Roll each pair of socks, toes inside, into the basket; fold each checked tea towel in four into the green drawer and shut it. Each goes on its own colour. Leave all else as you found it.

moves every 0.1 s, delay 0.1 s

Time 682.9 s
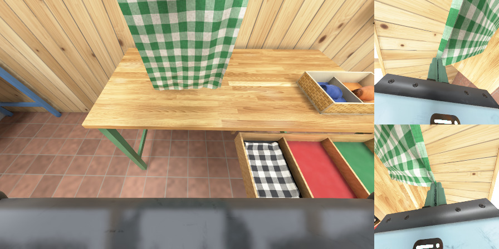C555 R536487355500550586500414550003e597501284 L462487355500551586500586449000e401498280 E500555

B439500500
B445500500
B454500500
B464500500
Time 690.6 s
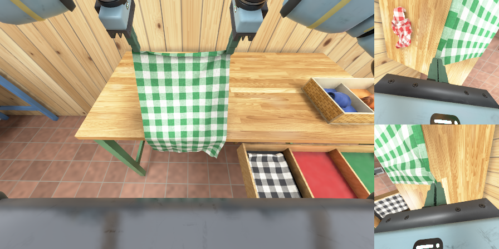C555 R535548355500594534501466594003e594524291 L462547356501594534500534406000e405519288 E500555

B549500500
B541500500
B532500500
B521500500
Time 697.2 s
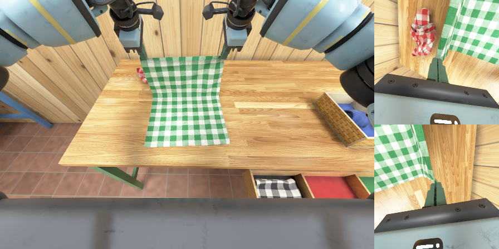C555 R537561371499592539498461592003e590531297 L462561369499592540503540408000e408526295 E500555

R502509478496499500500 L501508477497499500500
R502510478 L501508477497499500500
R502510478497500499500 L501510477497500501500
R502511479497500500500 L500512478497500501500
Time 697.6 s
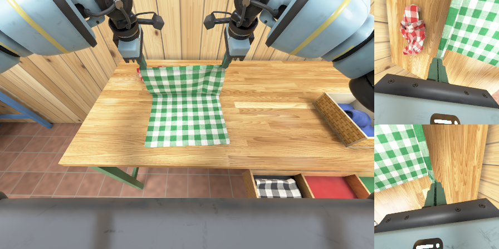C555 R537565362498594535497465593003e596533295 L462564360499593536504536407000e404528293 E500555

R501511479497500500500 L500514479
R502512479 L499515479498500500500
R502514479498500500500 L499515479497500500500e490503495
R502514479497500500500 L500514480
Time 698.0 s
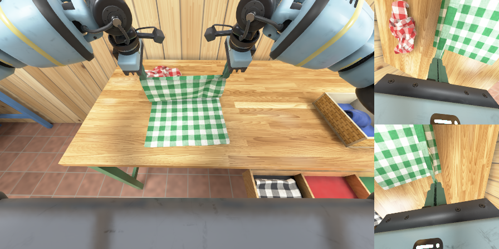C555 R537569353499595533497467594003e600536293 L462570351499594533503533406000e399530291 E500555

R503513479 L501513480498499500500
R502513479498500499500 L500514480497499500500
R500514479497500499500 L500515479
R500515479 L500516479498500501500
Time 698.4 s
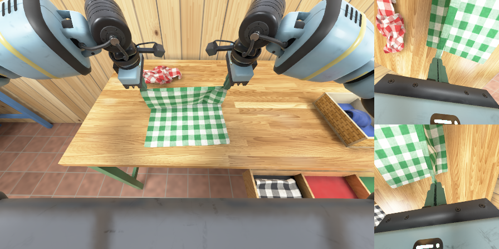C555 R538575344499595530496470595003e605539291 L463575342499595530504530405000e396532289 E500555

R501516479498500500500 L500516479498500501500
R501517481 L500516480498500500500
R502518483498500500500 L500517481498500500500
R501518483 L500517483
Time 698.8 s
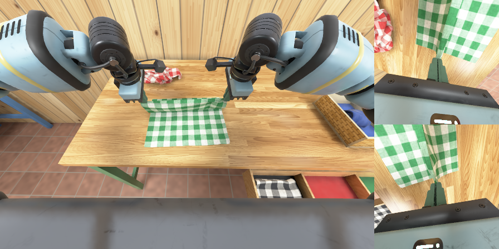C555 R538582335499596528496472596003e608542290 L463582333499596528504528404000e393535288 E500555

R501517482 L500517483498500500500
R500516481499501499500 L501516482
R500517480498500499500 L501516482
R500517480498500500500 L500517482499500501500
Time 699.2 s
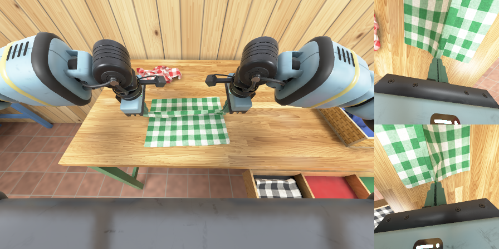C555 R538589328499596526497474596003e610546288 L463589326499597526504526404000e391539286 E500555

R500517481e505505496 L500518482
R501516483499500500500 L500518483499500500500e498506498
R501516484 L500519483e497506497
R501517485 L501518484
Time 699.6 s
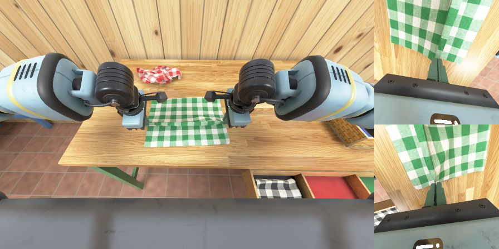C555 R538596320499597524497475597003e613549286 L464597318499597525504525403000e390542285 E500555

R501516486 L501517485
R501510490 L501511491
R500503496 L500503497
hold
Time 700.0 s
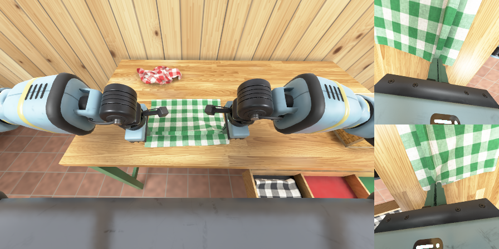C555 R538603314499597524497476597003e614553284 L464604313499597525504525403000e389546285 E500555

hold
hold
R501507501499500500500 L500506500498500500500
R502514502498500499500 L500511499497500500500
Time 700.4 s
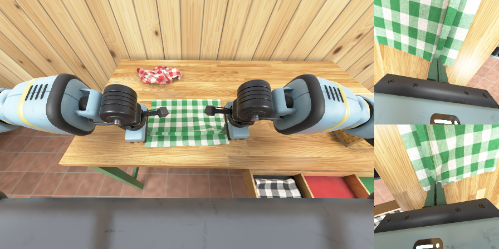C555 R538603314499597524497476597003e614553284 L464604313499597525504525403000e389546285 E500555

R503515502498500499500 L500511498497500500500
R502512500498500500506 L499508498498500500514
R502508499499500500500 L499506498498500500509
R501504499500500500507 L500504498499500500510
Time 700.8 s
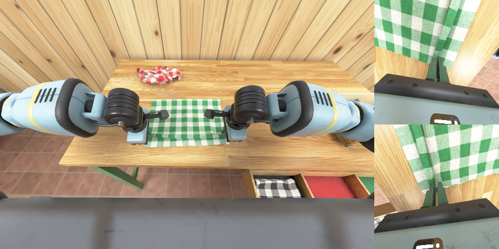C555 R539609315499598521497479598007e614555284 L464609312499598521504521402011e389548285 E500555

R500501498 L501501497
R500500497500500500506 L501500497500500500509
R500500497 L500500497
R500500498500500500506 L500500497500500500506
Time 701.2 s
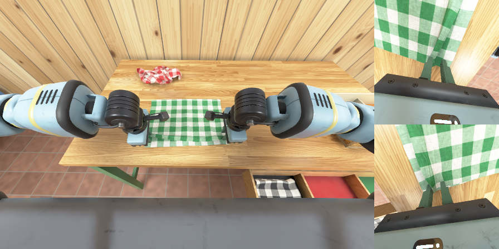C555 R539610314499598521497479598020e614556283 L464609311499598520504520402020e389549285 E500555

R500499498 L499499498
R501497498 L499496498
R501492499 L498491498
R501488499 L498487498
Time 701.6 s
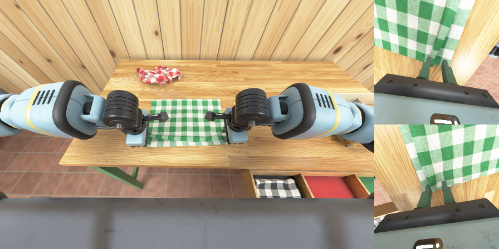C555 R540609313499598521497479598026e615556283 L464608310499598520504520402026e389548284 E500555

R501486499 L497485498
R501484499500500500504 L497484498500500500504
R502483499 L498484499
R502483500 L499485499
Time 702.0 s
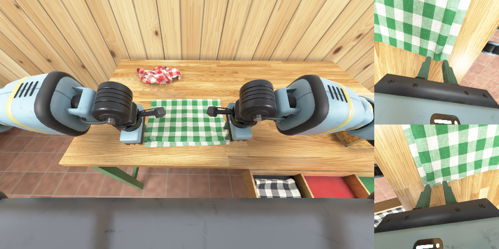C555 R540602312499598521496479598030e615553283 L463601309499598520504520402030e387545283 E500555

R502490500 L499490499
hold
R500500500 L500500500
hold
hold
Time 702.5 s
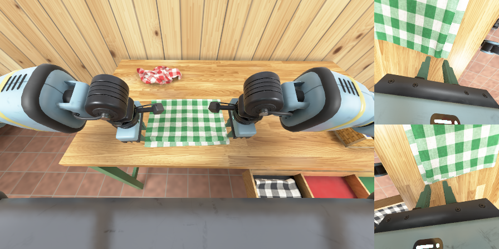C555 R541599312499598521497479598030e616551283 L462598309499598520504520402030e387543283 E500555

hold
R496497509499493499500 L506500499501507502500e505495505
R493495518498487498500 L511499498501513504500
R492493521498485497500 L513497498501516504500
R491492520498485497500 L513496498502516504500
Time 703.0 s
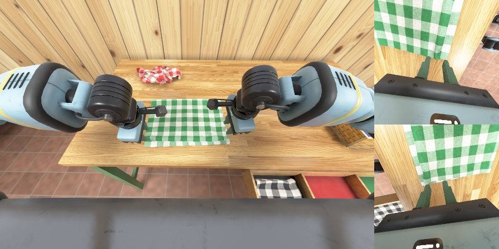C555 R539597316499598520487480597030e614549285 L465597308498598521493521402030e389541285 E500555

R491493520498485498500 L513497497502516504500
R493494521498484498504 L514497497501516504500
R494495521498484498500 L513497497501515504500
R494496521498485497500 L513498498502515504503
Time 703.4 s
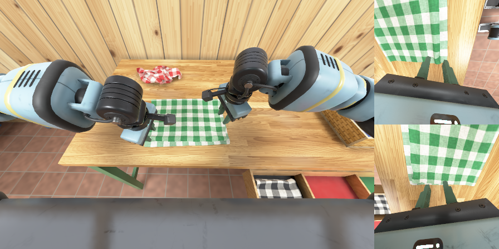C555 R536594325499599516464485592034e608547289 L471595307498597524469522408030e395540289 E500555

R494495520498485497500 L513498498502516504500
R493494519498485498500e486491508 L513498498501516504500
R491496518498485498500 L513499498501516504500
R489499518498484498500 L514500498501516504500
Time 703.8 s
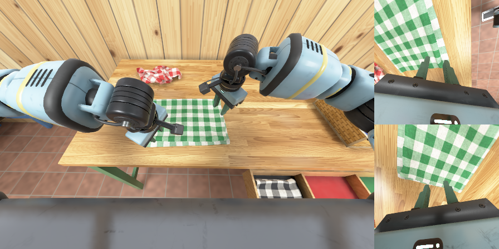C555 R533592334499599512443490582034e602544293 L476595306498596526447521418033e400538292 E500555

R485502516498484498500 L514501499501515504500
R482503515498484499504 L515503500501515504500e516495506
R481504514499484499500 L514504500501515505500
R481506513499484499500 L514504501501515505500
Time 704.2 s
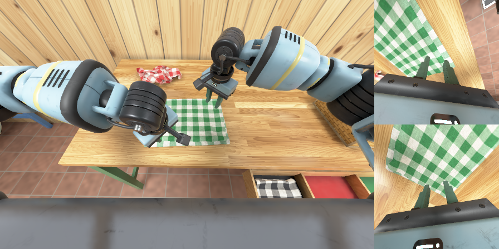C555 R527593341499600508425494566037e593544297 L483596306498596528428518433033e407538295 E500555

R480507511498484499500 L514505500501516505500
R480505511498484500500 L514503501502516505500
R480505511498484499500 L514503501502515505500
R480506511498484499500 L515503501501515505505
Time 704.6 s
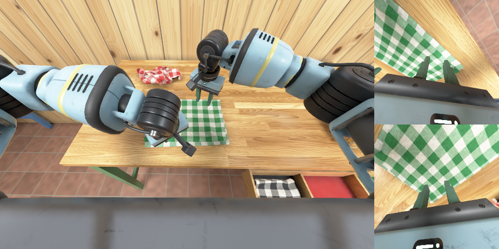C555 R518596347499600505411496546038e582544300 L489598306497595531413513453033e414537298 E500555

R480505513499484499500 L515504500501515504500
R480506515499484499504 L516505500501515504500
R480508514498484499500 L515507500501516505500
R480512513498484499500 L514510501501515505500
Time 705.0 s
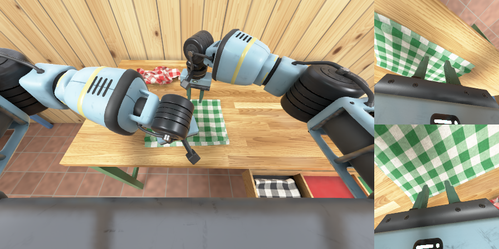C555 R509598352500600502403499523042e568545301 L495600306498594533404507474038e421537300 E500555

R480518512499484500500 L512514502501513505500
R481521511500485500500 L510515502500511504500
R488515507501490500500 L506510502500507502500
hold
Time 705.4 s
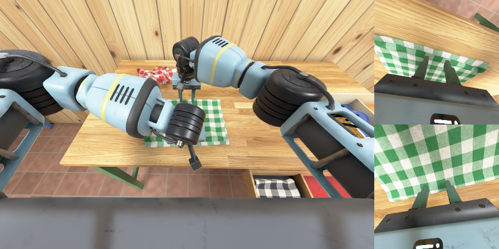C555 R501605357500600499400500499042e552547300 L501605307498594534400500494038e427539301 E500555

hold
L500500499
R500500500
hold
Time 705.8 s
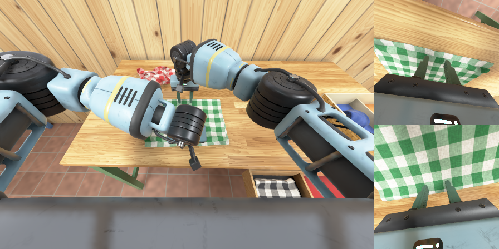C555 R500607358500600500400500496042e550548300 L501606307498594534400500496038e427539301 E500555

R499502501 L500502500
R499506502 L501505500
R499509503 L502508501
R499509504 L502509501
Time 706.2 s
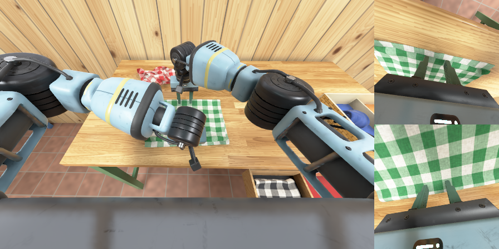C555 R499608359500600500400500496042e549548300 L501608307498594534400500496038e428540301 E500555

R499507504500501500500 L501507501
L501503500
R500501500
L500500500
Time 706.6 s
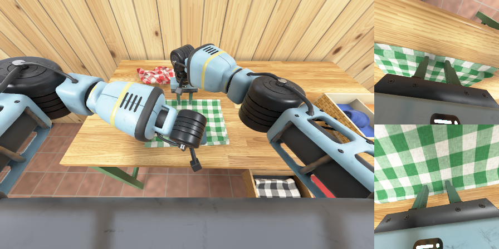C555 R499611360500600500400500497042e546549299 L502610307498594534400500496038e429541301 E500555

hold
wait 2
R500501500 L500501500
R500503500 L500502501
R500504500 L500503501
